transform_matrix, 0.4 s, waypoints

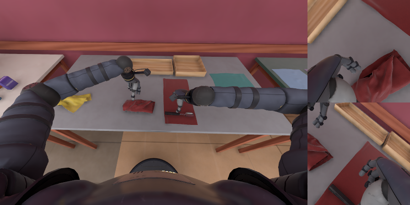R 451 -123 107, -2 13 -99, 99 14 -1, 46, tips 15 4 123, 15 87 122, 7 43 75, -9 40 66, -22 39 59. L 529 112 92, -42 7 -90, -89 15 43, 78, tips 15 0 124, 24 -93 126, 7 -94 125, -10 -40 66, -22 -39 60. Base. Head 0 54. Camera 123 0 583, 58 0 -81, 0 -100 0
right matrix: -0.138 0.990 -0.024 0.451 0.982 0.140 0.125 -0.123 0.127 -0.006 -0.992 0.107; gripper: 0.046; thumb: 0.015 0.004 0.123; index: 0.015 0.087 0.122; middle: 0.007 0.043 0.075; ring: -0.009 0.040 0.066; little: -0.022 0.039 0.059
left matrix: -0.166 -0.891 -0.423 0.529 -0.986 0.150 0.071 0.112 0.000 0.429 -0.903 0.092; gripper: 0.078; thumb: 0.015 0.000 0.124; index: 0.024 -0.093 0.126; middle: 0.007 -0.094 0.125; ring: -0.010 -0.040 0.066; little: -0.022 -0.039 0.060
base: 0.000 0.000 0.000
head: -0.001 0.950

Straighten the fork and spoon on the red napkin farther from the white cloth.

right matrix: 0.028 1.000 -0.004 0.447 0.999 -0.028 0.033 -0.148 0.033 -0.005 -0.999 0.072; gripper: 0.020; thumb: 0.017 0.023 0.106; index: 0.017 0.070 0.107; middle: 0.006 0.044 0.075; ring: -0.009 0.040 0.067
left little: -0.021 -0.040 0.060
